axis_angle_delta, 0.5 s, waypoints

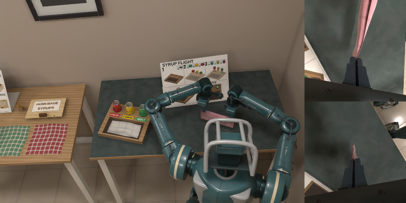R 438 60 153, 0 0 -100, -100 4 0, 2. L 443 218 152, 0 0 -100, -100 4 0, 2. Base. Camera -645 -67 1547, 57 32 -76, 39 -92 -10

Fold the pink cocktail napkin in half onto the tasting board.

right position: 0.0 0.0 0.0; gripper: 0.3
left position: 0.0 0.0 0.0; gripper: 0.3
base: -1.3 5.0 0.9
